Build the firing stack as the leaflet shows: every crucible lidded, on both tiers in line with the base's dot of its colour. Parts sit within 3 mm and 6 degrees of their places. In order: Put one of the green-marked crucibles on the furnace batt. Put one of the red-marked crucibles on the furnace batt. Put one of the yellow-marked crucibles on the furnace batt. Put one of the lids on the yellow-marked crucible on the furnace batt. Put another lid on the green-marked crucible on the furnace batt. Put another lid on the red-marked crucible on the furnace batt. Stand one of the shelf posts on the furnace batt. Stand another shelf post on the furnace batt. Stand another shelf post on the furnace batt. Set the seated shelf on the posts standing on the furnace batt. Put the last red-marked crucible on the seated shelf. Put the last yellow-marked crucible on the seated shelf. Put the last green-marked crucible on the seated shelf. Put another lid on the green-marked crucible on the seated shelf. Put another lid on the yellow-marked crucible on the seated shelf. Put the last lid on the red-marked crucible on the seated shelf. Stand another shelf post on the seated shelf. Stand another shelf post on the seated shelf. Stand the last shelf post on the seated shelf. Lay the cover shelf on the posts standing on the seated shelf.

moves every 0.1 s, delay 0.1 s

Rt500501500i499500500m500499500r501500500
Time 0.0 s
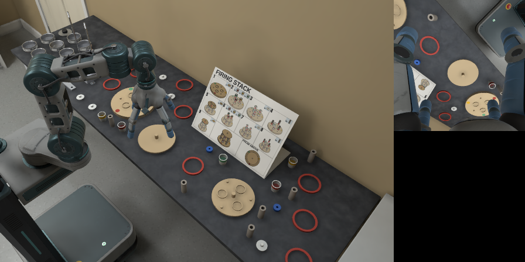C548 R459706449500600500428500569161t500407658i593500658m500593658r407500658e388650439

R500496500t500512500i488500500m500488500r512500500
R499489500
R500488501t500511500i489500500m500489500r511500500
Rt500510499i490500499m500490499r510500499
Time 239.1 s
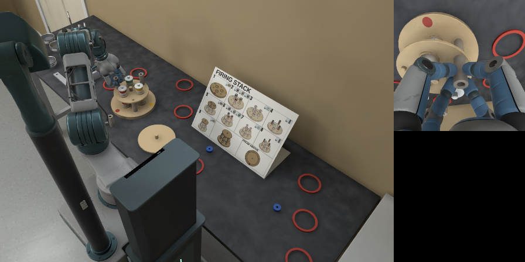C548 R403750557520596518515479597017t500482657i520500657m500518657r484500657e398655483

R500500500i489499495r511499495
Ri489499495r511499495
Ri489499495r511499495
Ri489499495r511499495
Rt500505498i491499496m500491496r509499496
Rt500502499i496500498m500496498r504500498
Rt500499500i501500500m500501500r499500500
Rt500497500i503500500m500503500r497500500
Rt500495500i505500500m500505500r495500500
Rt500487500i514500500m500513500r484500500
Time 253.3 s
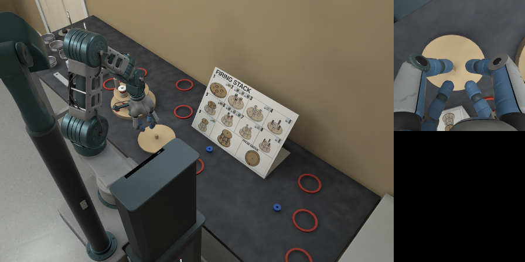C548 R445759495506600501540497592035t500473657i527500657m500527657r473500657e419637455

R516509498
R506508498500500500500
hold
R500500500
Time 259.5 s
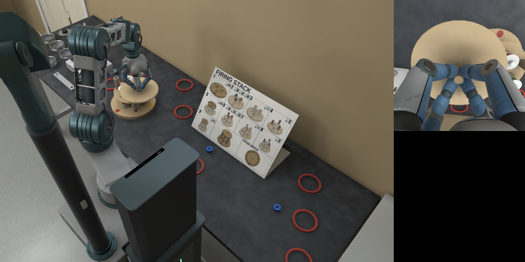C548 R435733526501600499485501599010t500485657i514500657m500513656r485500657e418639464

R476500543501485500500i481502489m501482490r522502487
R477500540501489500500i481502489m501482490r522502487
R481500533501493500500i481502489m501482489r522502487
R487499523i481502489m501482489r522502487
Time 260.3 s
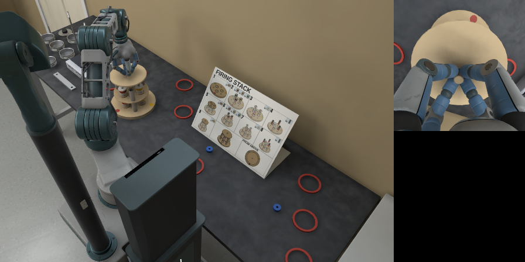C548 R419734553502600500458501591010t500485657i514500657m500513656r485500657e416650483

Ri481502489m502482490r522502487
R500502500500499501500i481502489m502482490r522502487
R500507501i481502489m502482490r522502487
R501511501i481502489m502482490r522502487
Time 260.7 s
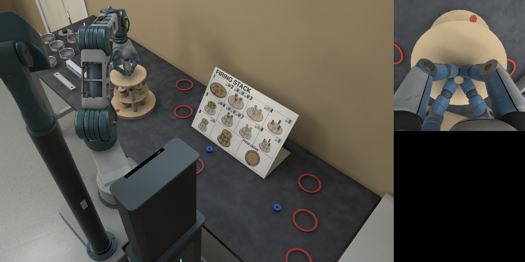C548 R419734553501600500457500590010t500485657i514500657m500514657r485500657e416650483

R501513500500499500500t500512494i481502489m502482490r522502487
R500511499i481503489m502482489r522502486
R500508500i481503489m502482489r522503486
R500505500i481503489m502482489r522503486
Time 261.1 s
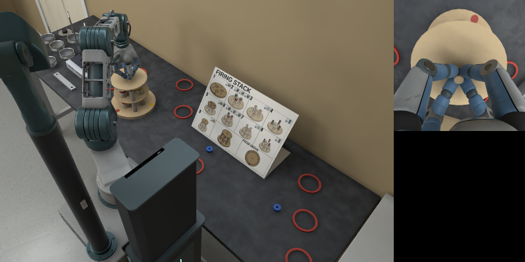C548 R419740553501600500456500590010t500485657i514500657m500514657r485500657e416652485

Ri481503489m502482490r522503487
Ri481503489m502482490r522503487
Ri481503488m502482489r522503486
Ri481503488m502482489r522503486
R501501500t500506497i490501495m501491495r512501494
Rt500499500i500500501m500500501r500500501
Rt500498500i502500500m500502500r498500500
Rt500496500i504500500m500504500r496500500
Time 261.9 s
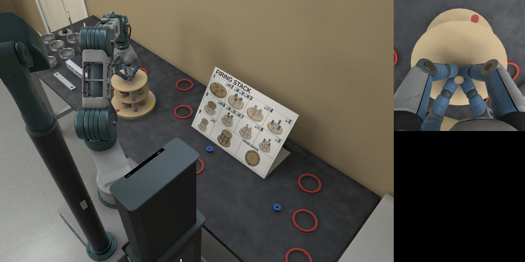C548 R419741553501600501456500590011t500484657i515500657m500514657r485500657e416652485

Rt500490500i512500499m500512499r489500499
Rt500478500i524500499m500525499r477500499
Rt500483500i527500499m500520500r481500500
Rt500489500i523500498
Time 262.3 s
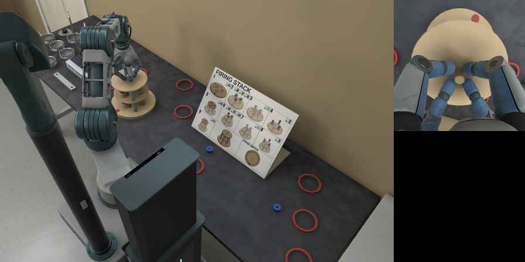C548 R419741553501600500456500590032t500473657i525500657m500525657r475500657e416652485

Ri508500500m500504501
Ri498500501
R499495499i493500502
R499487499t500505499i495500500m500492498r508500498
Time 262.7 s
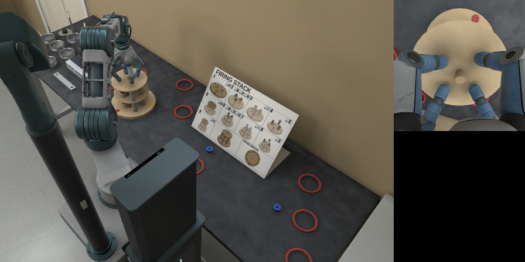C548 R419741553501600500456500590056t500463657i543500656m500537657r462500657e416652485

R497476497t500512497i487500496m500482494r519500494
R494468493t500499500i498500500m500501500r499500500
R486465485r494500502
R476468474t500492502
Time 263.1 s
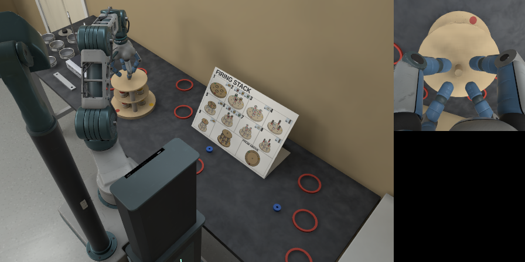C548 R418732552501600501456500590038t500470655i533500655m500527654r474500654e416649482

R468474466t500497501e478482465
R462480461
R464486465
R474491474
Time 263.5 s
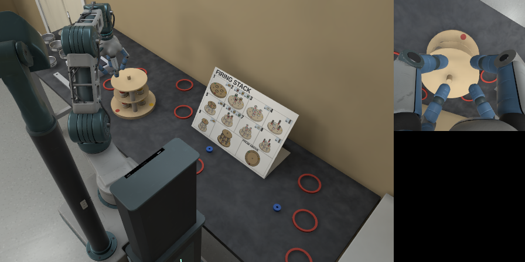C548 R405721539501600501456499590056t500462657i537500657m500537657r463500658e408641467

R486495485
R494499493
hold
hold
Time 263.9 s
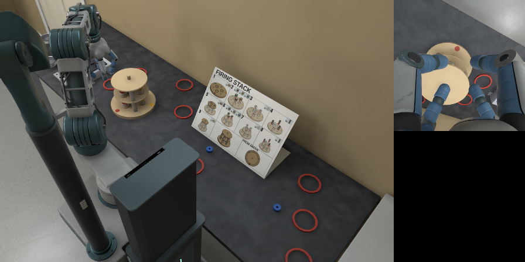C548 R398718531501600501456500590056t500462657i537500657m500537657r463500658e404639460

hold
hold
hold
hold
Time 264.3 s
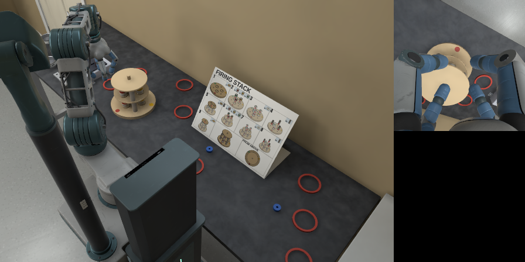C548 R398718531501600500456500590056t500462657i537500657m500537657r463500658e404639460

hold
hold
hold
hold
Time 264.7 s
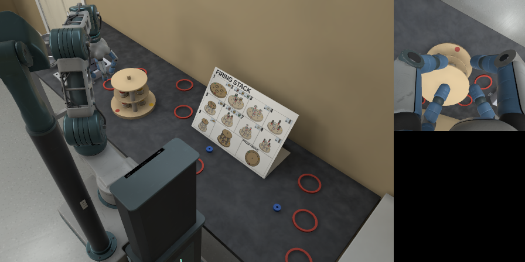C548 R398718531501600500456500590056t500462657i537500657m500537657r463500658e404639460

hold
hold
hold
hold
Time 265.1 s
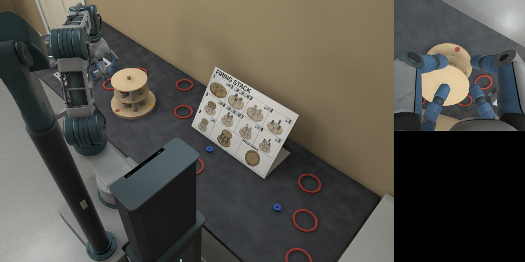C548 R398718531501600500456500590056t500462657i537500657m500537657r463500658e404639460

done
